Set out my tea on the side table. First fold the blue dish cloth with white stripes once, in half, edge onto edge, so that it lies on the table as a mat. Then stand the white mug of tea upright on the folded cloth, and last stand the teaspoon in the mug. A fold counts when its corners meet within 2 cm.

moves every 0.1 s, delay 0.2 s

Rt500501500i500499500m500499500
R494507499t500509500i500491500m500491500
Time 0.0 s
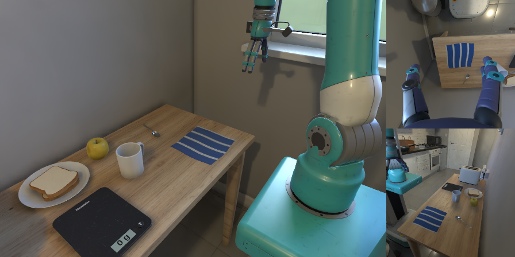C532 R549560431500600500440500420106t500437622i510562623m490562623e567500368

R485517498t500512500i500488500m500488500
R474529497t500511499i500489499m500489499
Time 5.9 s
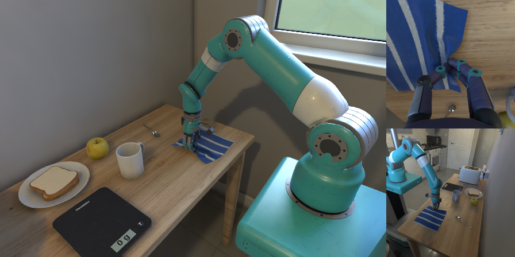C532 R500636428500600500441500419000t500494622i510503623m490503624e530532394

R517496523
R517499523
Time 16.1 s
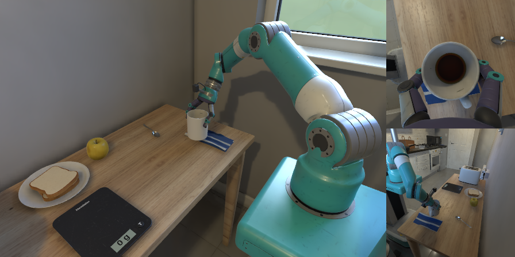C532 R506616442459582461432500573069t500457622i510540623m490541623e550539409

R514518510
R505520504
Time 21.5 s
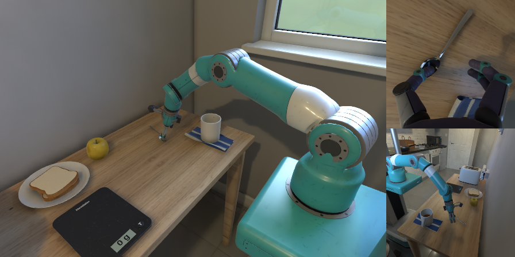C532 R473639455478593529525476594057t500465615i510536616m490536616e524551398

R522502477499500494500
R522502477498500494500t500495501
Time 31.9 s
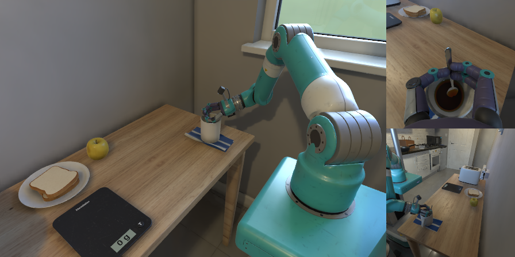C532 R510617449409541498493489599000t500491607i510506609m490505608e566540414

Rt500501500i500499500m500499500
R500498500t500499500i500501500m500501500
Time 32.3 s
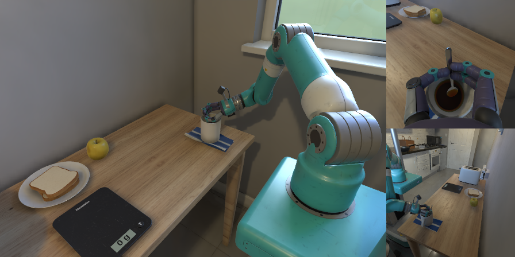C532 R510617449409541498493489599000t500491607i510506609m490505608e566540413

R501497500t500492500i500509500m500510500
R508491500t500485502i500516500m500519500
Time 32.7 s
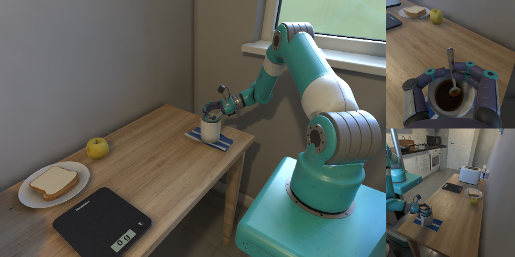C532 R510616449409541498493489599013t500485607i510513609m490512608e566539413

R528473501t500476513i500527513m500526514
R533469501t500472511i500528509m500525510
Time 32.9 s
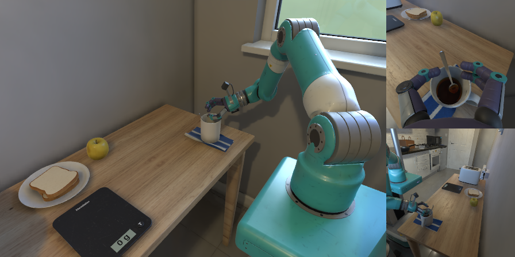C532 R514612449409541498493489599039t500473610i510526611m490528610e568536412

R535467501t500477507i500520504m500517505
R531471501t500485502
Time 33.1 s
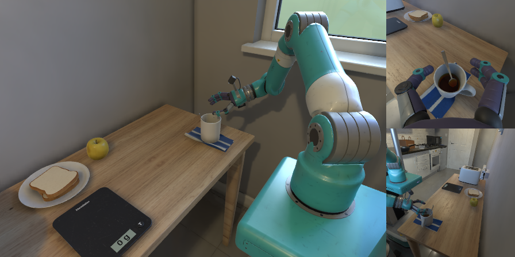C532 R521606450409541498493489599072t500459619i510544622m490546621e572532410

R524478501t500491500i500507500m500507500
R513488500
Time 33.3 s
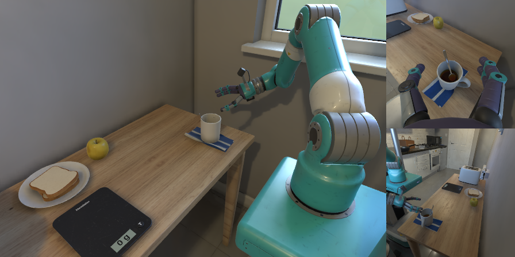C532 R528599450409541498493489599101t500443623i510558623m490558623e576528407

R504496500
hold
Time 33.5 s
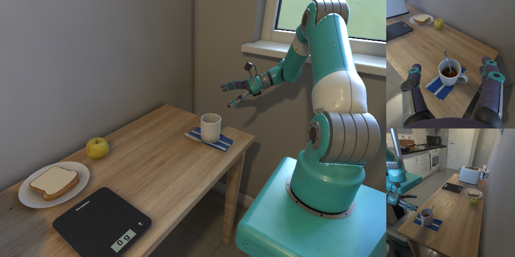C532 R532595450409541498493489599106t500439623i510560624m490560624e579525405

hold
R500500500
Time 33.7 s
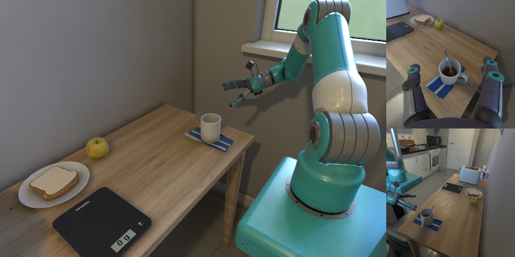C532 R533594450409541498493489599106t500436622i510563623m490563623e580525405

hold
hold
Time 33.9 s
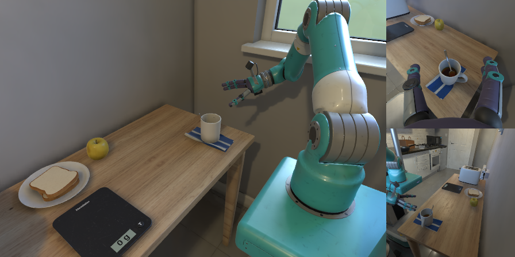C532 R533594450409541498493489599106t500436622i510563623m490563623e580525405

hold
hold
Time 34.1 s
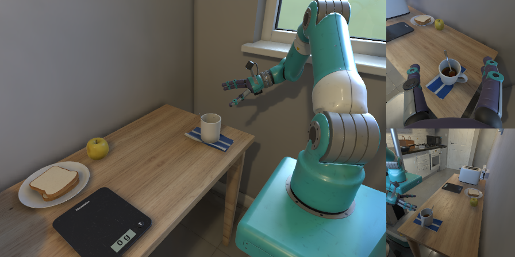C532 R533594450409541498493489599106t500436622i510563623m490563623e580525405

hold
hold
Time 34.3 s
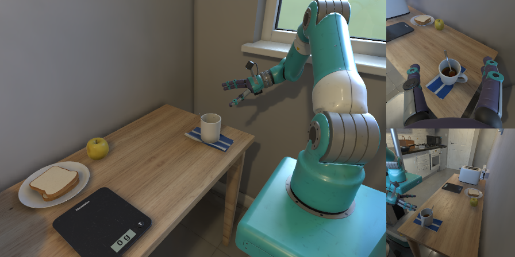C532 R533594450409541498493489599106t500436622i510563623m490563623e580525405

hold
hold
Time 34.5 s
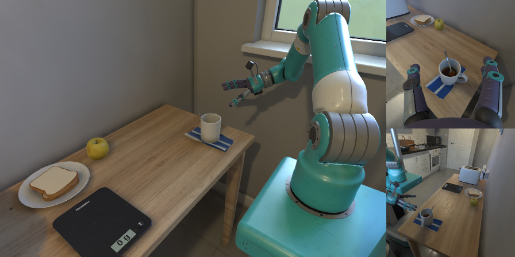C532 R533594450409541498493489599106t500436622i510563623m490563623e580525405

hold
hold
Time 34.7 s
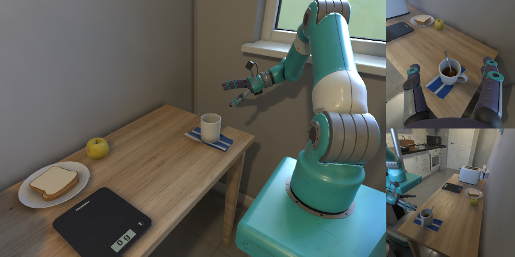C532 R533594450409541498493489599106t500436622i510563623m490563623e580525405

hold
hold
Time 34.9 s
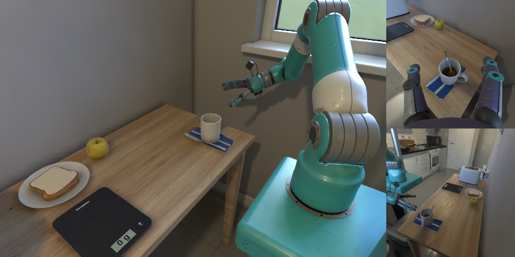C532 R533594450409541498493489599106t500436622i510563623m490563623e580525405

done
